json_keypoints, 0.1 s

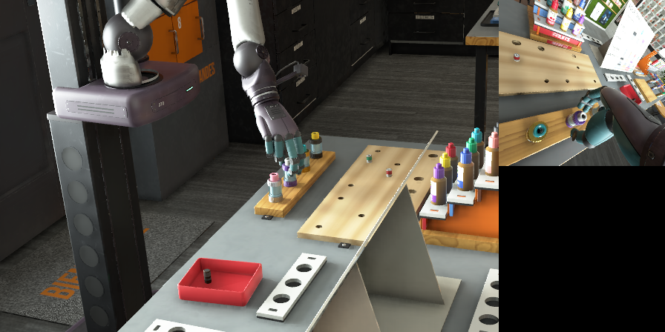R 504 -80 63, 0 2 -100, 79 -61 -2, 42, tips 15 18 124, 23 75 125, 6 75 125, -10 40 66, -21 39 60. Base. Camera 1266 -1505 733, -48 79 -38, 87 49 -8
{"arm": {"points": [503.9, -83.4, 183.1, 479.3, -61.5, 63.6, 528.4, -99.3, 62.6], "thumb": [15.3, 18.0, 124.1], "index": [23.5, 75.1, 124.9], "middle": [6.4, 74.6, 125.0], "ring": [-9.8, 40.4, 65.7], "little": [-21.1, 39.0, 59.6]}, "base": [0.0, 0.0, 0.000]}

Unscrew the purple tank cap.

{"arm": {"points": [505.1, -82.0, 184.5, 487.3, -55.7, 64.7, 524.7, -105.0, 64.3], "thumb": [16.0, 17.6, 124.1], "index": [24.0, 74.8, 124.9], "middle": [6.3, 74.6, 124.9], "ring": [-9.9, 39.9, 65.5], "little": [-21.0, 39.2, 59.3]}}
